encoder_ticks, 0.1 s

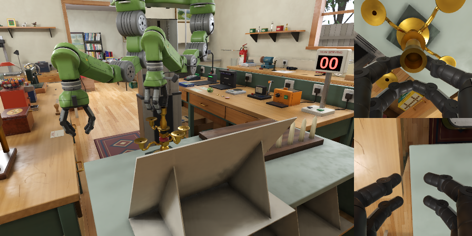R joints 47 -14 77 49 121 147 -16, 372 -509 1030, 0 0 -100, 0 100 0, 29, tips 18 -23 147, 18 22 147, -18 22 147, -18 -22 147. L joints -51 33 28 57 73 -162 -103, 424 -228 1077, 0 0 -100, 68 -73 1, 19, tips 19 17 145, 18 -18 145, -18 -5 141, -18 5 141. Torso joints 818. Base. Camera 1177 -513 1321, -85 42 -33, 45 89 -2
2580,1893,2920,2607,3422,3717,1867,29,18,-23,147,18,22,147,-18,22,147,-18,-22,147,1467,2421,2368,2700,2876,200,872,19,19,17,145,18,-18,145,-18,-5,141,-18,5,141,818,0,0,2048

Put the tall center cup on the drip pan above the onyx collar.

2579,1894,2920,2607,3422,3716,1868,30,18,-23,146,18,23,147,-18,23,147,-18,-23,147,1470,2379,2423,2689,2905,166,593,4,19,-15,126,19,27,115,-18,25,120,-18,-25,119,818,0,0,2048
